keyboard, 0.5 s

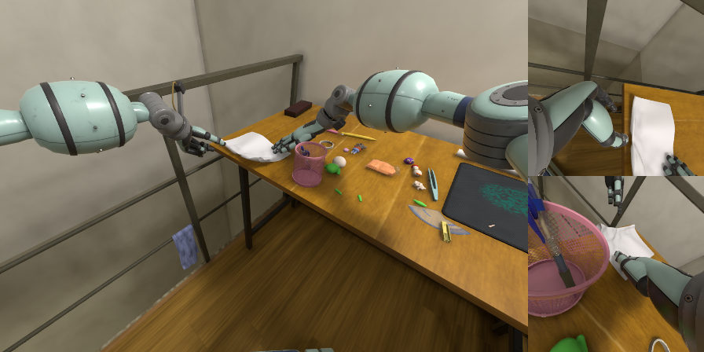R 127 386 569, 8 100 -3, -91 8 40, 28, tips 55 104 74, 26 139 102, 4 154 101, -17 141 102. L -150 334 564, 75 56 34, 65 -59 -47, 33, tips 15 -13 124, 15 -80 126, 6 -44 75, -10 -41 66. Camera 1124, 0 63 78, 100 0 0

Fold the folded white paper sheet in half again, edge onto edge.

R> x1 L> a9 f1 w16 k3 q14 l11 x1
